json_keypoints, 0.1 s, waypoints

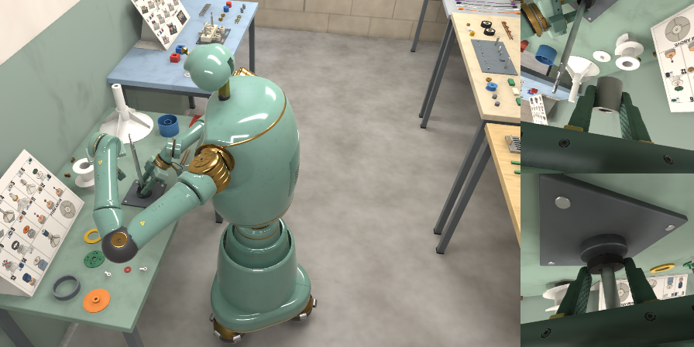R 462 2 763, 57 42 -70, -59 81 0, 43. L 472 151 1052, 42 -57 -71, 81 59 0, 30. Base. Camera -220 1119 1992, 13 -72 -69, -98 -19 0
{"right": {"points": [393.3, -48.4, 847.3, 480.5, -23.4, 762.7, 443.6, 27.2, 762.9]}, "left": {"points": [421.4, 219.3, 1136.7, 491.9, 165.7, 1051.9, 451.5, 136.1, 1051.8]}, "base": [0.0, 0.0, 0.000]}

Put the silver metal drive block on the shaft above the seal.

{"right": {"points": [393.2, -48.4, 843.3, 477.4, -19.4, 758.6, 446.4, 23.2, 758.8]}, "left": {"points": [420.7, 219.2, 1137.6, 487.2, 162.8, 1052.8, 454.9, 139.1, 1052.7]}, "base": [0.8, 0.0, 0.000]}
